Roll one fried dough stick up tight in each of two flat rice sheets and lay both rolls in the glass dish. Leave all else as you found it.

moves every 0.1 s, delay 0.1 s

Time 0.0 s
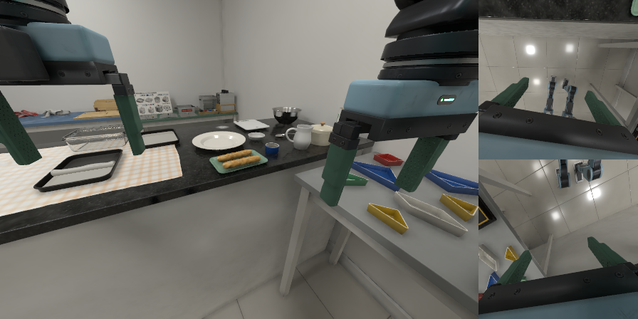C528 R542535290500600500403500478110e609517285 L451525294500600500597500523110e399506250 E487527

hold
E510500
E533500
E566500
E598500
E620500
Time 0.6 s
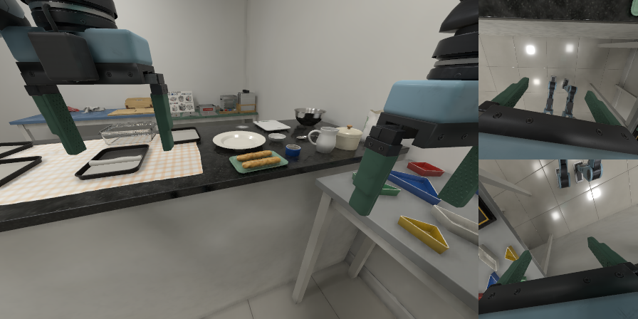C528 R552535282500600500400500494110e618517266 L463525301500600500600500506110e405506266 E497527

E627500
E617500
E592500
E556500
hold
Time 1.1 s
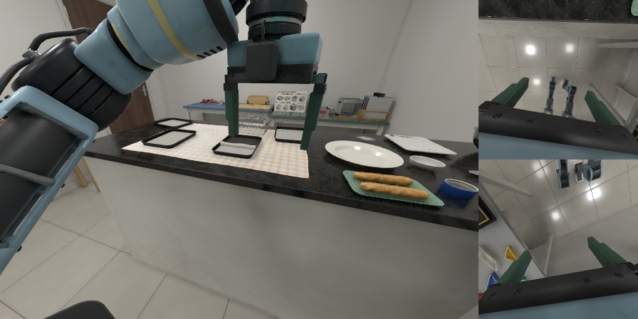C528 R575535242500600500415500552110e620517192 L514525309500600500585500448110e445506313 E532527

hold
hold
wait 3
E500498
E500485
E521480
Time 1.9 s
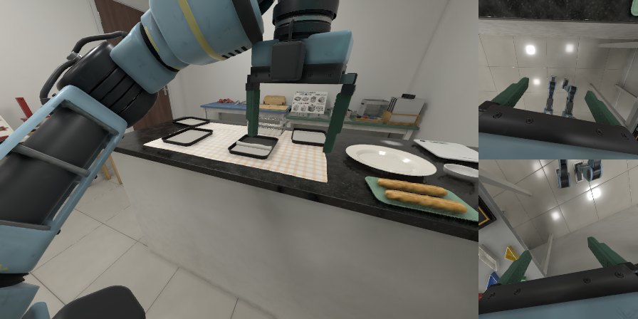C528 R576536238500600500418500557110e618517185 L518525308500600500582500443110e450506316 E535527

E557484
E597492
E627497
E620523
E579570
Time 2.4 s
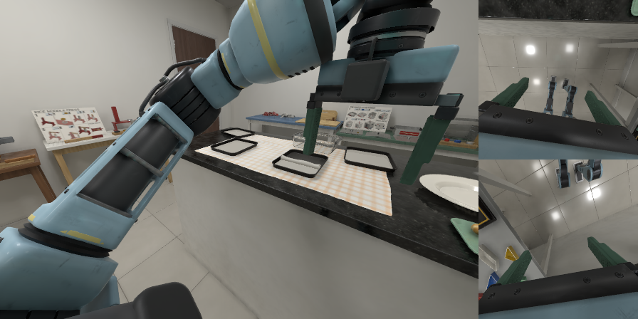C524 R576537212500600500441500581110e598519148 L545527297500600500559500419110e483508327 E554523

E538604
E513611
E504592
E501560
hold
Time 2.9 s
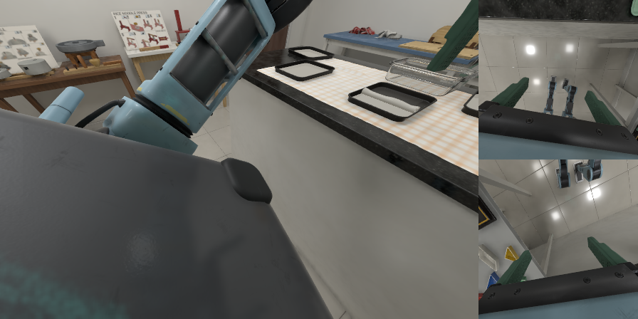C550 R569526194500600500466500594110e573508127 L563516285500600500535500406110e512497331 E570549

hold
hold
hold
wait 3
R500497500 L500497500
R499491500e498491500 L499491500e498491499
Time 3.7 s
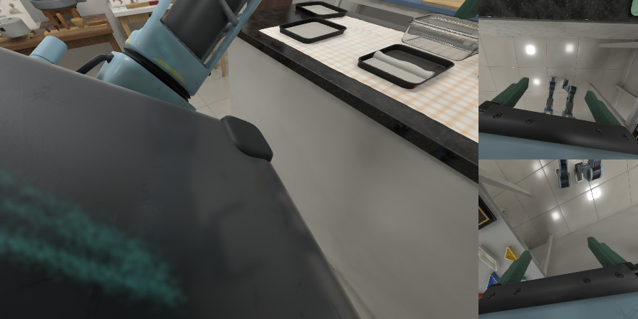C556 R569524196500600500466500594110e573506128 L563514286500600500534500406110e512494332 E570555

R499484500e497483499 L499483499e497483498
R499478500e496478499 L499477499500500499500e497478497
R500474500500500499500e496477501 L499474500e497477495
R500476500e496479501 L500476500e497478495
R500481500e497482500 L500481500e498481497
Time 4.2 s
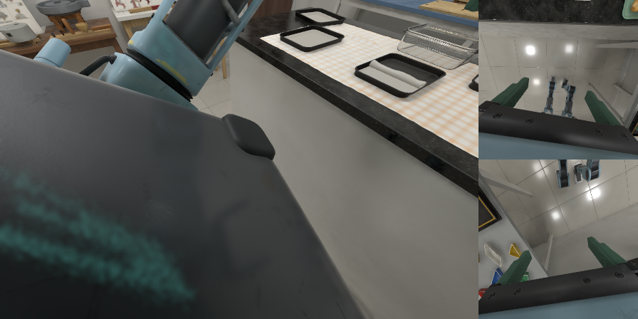C556 R571522196501600500466500594110e574505129 L564512287501600500534500406110e513494332 E570555

R500482500e497482499 L500483500e498482498
R500481500e497481500 L500482500e498481497
R500482500e497482499 L500482500e498482498
R500482500e498482499 L500481500e499481498
R500479500e497479500 L501479501e498479497
